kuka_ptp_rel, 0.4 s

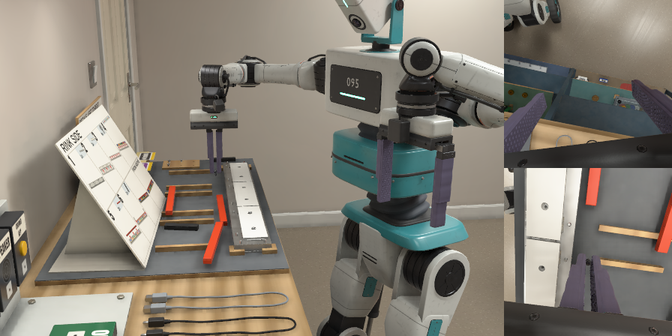R joints 82 70 -78 120 -91 95 -19, 382 -314 76, 0 -1 -100, 93 -36 0, 8. L joints 123 89 -99 123 -76 110 -144, 310 400 180, 0 0 -100, 0 100 0, 128. Torso joints 398. Base. Camera 972 1128 531, -42 -86 -28, -90 44 -1

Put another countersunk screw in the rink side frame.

R: PTP_REL {A1 0.07, A2 -14.79, A3 0.28, A4 2.22, A5 -0.69, A6 2.15, A7 16.74}
R: GRIP(6.2)
L: PTP_REL {A1 -0.08, A2 0.10, A3 -0.08, A4 0.10, A5 -0.12, A6 -0.13, A7 -0.03}
SET_torso({t1 1.0})
